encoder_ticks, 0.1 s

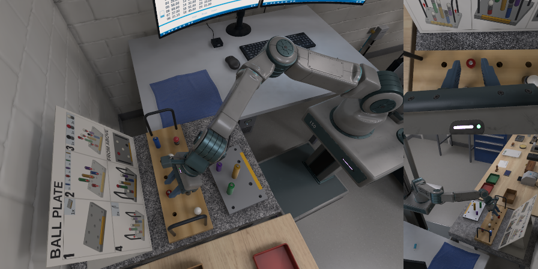R joints 37 72 76 77 85 -54 48, 804 -20 984, 58 -2 -81, -3 -100 0, 36. Torso joints 549. Camera 793 221 1643, -20 -49 -85, -92 40 -2
2472,2868,2911,2926,3015,1431,2595,36,549

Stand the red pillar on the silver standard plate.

2462,2884,2898,2911,3005,1443,2595,36,549
